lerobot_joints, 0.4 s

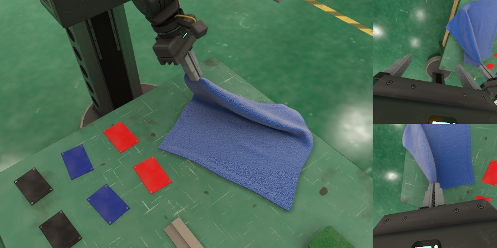R joints 120 12 -110 103 -58 9 -20, 551 -31 136, 28 21 -94, 42 -90 -8, 3. L joints 136 10 -135 69 -77 54 137, 593 221 272, 0 0 -100, 0 -100 0, 110. Torso joints 593. Camera 1041 -384 687, -54 35 -77, 60 80 -5
{"right_j1.pos": 119.9, "right_j2.pos": 12.2, "right_j3.pos": -109.9, "right_j4.pos": 103.3, "right_j5.pos": -58.1, "right_j6.pos": 8.7, "right_j7.pos": -20.1, "right_grip.pos": 3, "left_j1.pos": 135.6, "left_j2.pos": 9.8, "left_j3.pos": -135.1, "left_j4.pos": 69.1, "left_j5.pos": -77.2, "left_j6.pos": 53.5, "left_j7.pos": 136.9, "left_grip.pos": 100, "t1.pos": 593.0}

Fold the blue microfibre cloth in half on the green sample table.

{"right_j1.pos": 114.9, "right_j2.pos": 22.6, "right_j3.pos": -115.1, "right_j4.pos": 102.8, "right_j5.pos": -51.9, "right_j6.pos": 6.9, "right_j7.pos": -32.9, "right_grip.pos": 0, "left_j1.pos": 135.6, "left_j2.pos": 9.7, "left_j3.pos": -135.2, "left_j4.pos": 69.0, "left_j5.pos": -77.3, "left_j6.pos": 53.7, "left_j7.pos": 136.7, "left_grip.pos": 100, "t1.pos": 592.4}
